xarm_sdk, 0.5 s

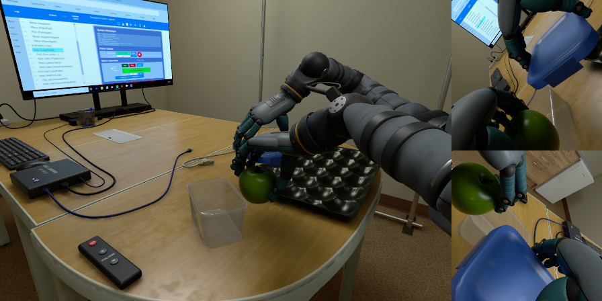R 400 -290 919, 6 -25 -97, 97 24 0, 96, tips 15 -19 120, 21 113 121, 4 111 124, -12 109 121, -28 102 104. L 444 -137 897, 30 -15 -94, -43 86 -28, 71, tips 15 -7 124, 21 -93 126, 4 -93 125, -13 -88 122, -27 -90 109. Camera 564 331 1132, -10 -94 -33, -99 11 0
right.set_servo_cartesian([400.5, -290.4, 918.6, -179.7, 14.9, 104.1])
right.set_gripper_position(850)
right.move_thumb(14.9, -18.6, 119.9)
right.move_index(21.1, 113.4, 120.5)
right.move_middle(4.2, 110.8, 124.3)
right.move_ring(-12.4, 108.9, 121.4)
right.move_little(-27.9, 101.9, 103.6)
left.set_servo_cartesian([443.7, -137.5, 897.4, -163.5, 11.0, -150.0])
left.set_gripper_position(625)
left.move_thumb(15.0, -7.4, 124.4)
left.move_index(21.5, -92.7, 125.6)
left.move_middle(4.0, -93.3, 125.3)
left.move_ring(-12.5, -87.8, 121.5)
left.move_little(-27.4, -89.5, 108.7)

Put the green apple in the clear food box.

right.set_servo_cartesian([400.7, -290.3, 919.3, -179.8, 14.9, 104.1])
right.move_thumb(10.9, -3.1, 123.1)
right.move_index(21.2, 102.2, 124.6)
right.move_middle(4.1, 98.1, 126.1)
right.move_ring(-11.0, 98.2, 123.9)
right.move_little(-28.1, 103.5, 102.9)
left.set_servo_cartesian([507.0, -204.7, 895.5, -158.9, 11.6, -163.1])
left.set_gripper_position(493)
left.move_thumb(15.8, -26.8, 122.8)
left.move_index(21.0, -79.3, 126.3)
left.move_middle(4.0, -86.0, 124.9)
left.move_ring(-12.5, -87.4, 121.5)
left.move_little(-27.3, -90.2, 108.9)
